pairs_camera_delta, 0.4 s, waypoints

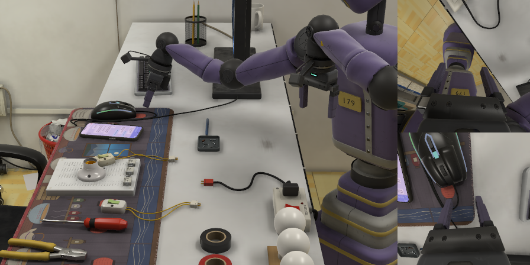R -148 -95 1920, -34 87 37, 0 -39 92, 44. L 264 -57 1474, 2 89 45, -68 -31 66, 68. Camera 784, -1 -90 -43

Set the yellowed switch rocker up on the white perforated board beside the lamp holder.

R: position x=+1 y=+19 z=+11 rotation rx=+0.5 ry=+0.0 rz=+0.1 | L: position x=+0 y=+0 z=+0
